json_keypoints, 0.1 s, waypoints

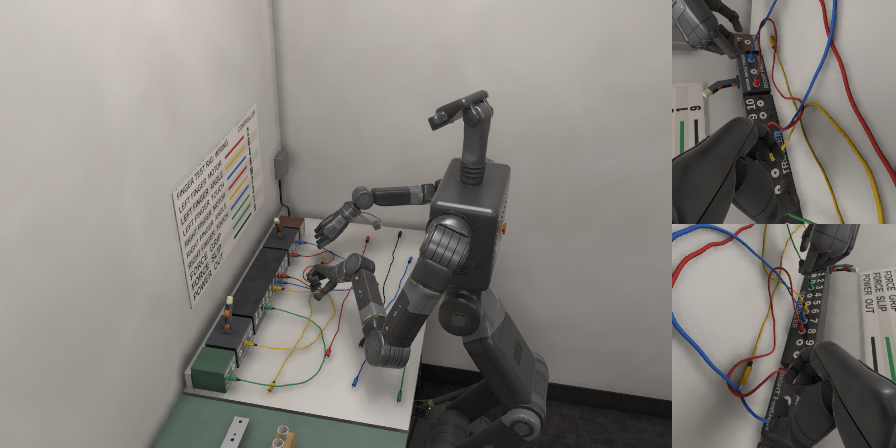R 512 -244 68, 61 -13 -78, 16 99 -4, 9, tips 17 30 106, 18 64 108, 6 44 74, -10 40 66, -21 39 59. L 447 19 52, 58 43 -69, -56 83 5, 8, tips 18 -30 107, 18 -64 108, 6 -43 74, -10 -40 66, -21 -39 60. Base. Camera -180 1482 1296, 29 -80 -53, -94 -34 -1
{"right": {"points": [438.6, -228.8, 161.1, 509.8, -258.6, 68.1, 514.6, -230.3, 67.1], "thumb": [17.5, 30.2, 106.3], "index": [17.5, 64.2, 107.9], "middle": [6.4, 43.6, 74.3], "ring": [-9.8, 40.3, 65.7], "little": [-21.5, 39.0, 59.5]}, "left": {"points": [377.4, -33.0, 134.9, 439.2, 30.9, 53.0, 455.0, 7.4, 51.6], "thumb": [17.6, -30.2, 106.7], "index": [17.6, -63.8, 107.9], "middle": [6.2, -43.3, 74.4], "ring": [-9.9, -40.0, 66.0], "little": [-21.0, -39.3, 59.8]}, "base": [0.0, 0.0, 0.000]}

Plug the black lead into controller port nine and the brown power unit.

{"right": {"points": [422.5, -240.4, 158.0, 490.5, -278.1, 65.4, 498.5, -249.9, 64.4], "thumb": [17.2, 30.1, 106.5], "index": [17.9, 63.8, 107.5], "middle": [6.4, 43.2, 74.0], "ring": [-9.9, 40.2, 65.7], "little": [-20.9, 38.8, 59.2]}, "left": {"points": [361.8, -27.3, 131.6, 421.1, 40.8, 51.3, 439.1, 18.8, 51.0], "thumb": [17.4, -29.3, 106.9], "index": [18.1, -63.7, 107.7], "middle": [6.7, -43.6, 74.1], "ring": [-10.0, -39.9, 65.9], "little": [-20.7, -39.3, 59.9]}, "base": [0.6, 0.1, 0.000]}
